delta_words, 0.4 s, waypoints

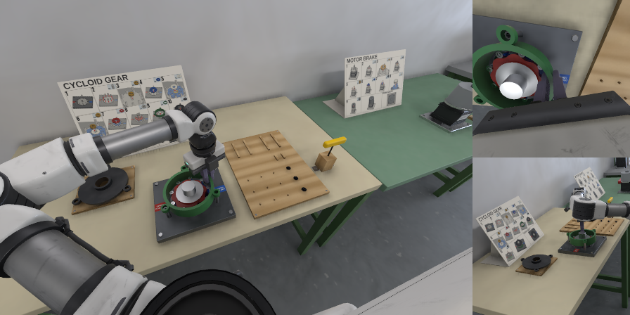R -90 482 381, 0 100 -1, 76 1 65, 9. Base. Camera 535, 0 72 70, 100 0 0

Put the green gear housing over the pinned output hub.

R left 1 down 4 near 1 tipnear 1 close 8 B500500500
